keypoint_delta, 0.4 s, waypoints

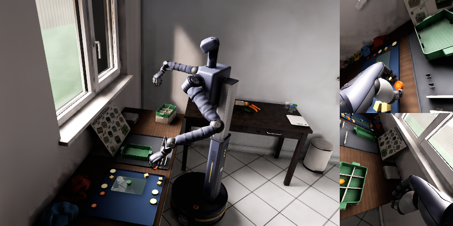R -71 831 2226, 0 100 0, -77 0 -64, 14, tips 15 32 125, 21 61 125, 4 61 126, -12 62 122, -28 63 109. L -47 1065 1273, 0 100 -1, 97 1 23, 12, tips 15 -27 124, 15 -65 125, 7 -44 66, -10 -40 59, -21 -40 53. Base. Camera 1119, 2 45 89, 100 -5 0

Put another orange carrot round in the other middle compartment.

R499500500504501503496501497t500500500i500500500m500500500r500500500l500500500 L502487600487501494511501507t501494499i501506499m500499500r499498499l501500500 B500500500
